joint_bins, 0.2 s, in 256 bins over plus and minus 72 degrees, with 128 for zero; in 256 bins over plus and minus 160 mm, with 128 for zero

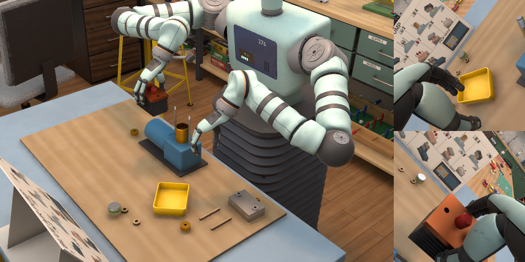R joints 86 47 -57 124 102 -127 133, 458 -64 1032, 0 0 -100, 100 -1 0, 52, tips 12 7 105, 17 71 105, 3 71 105. L joints 54 58 -40 138 85 -115 103, 426 149 960, 0 0 -100, -98 19 0, 45, tips 13 -12 105, 18 -68 106, 3 -72 105. Torso joints 229. Base. Camera 1162 1010 1767, -53 -65 -55, -78 63 1

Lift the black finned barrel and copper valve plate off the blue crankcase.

119 131 133 127 120 132 117 116 128 128 128 128 128 128 128 128 128 147 117 118 122 140 113 148 177 128 131 128 128 127 128 128 127 129 128 128 128 128
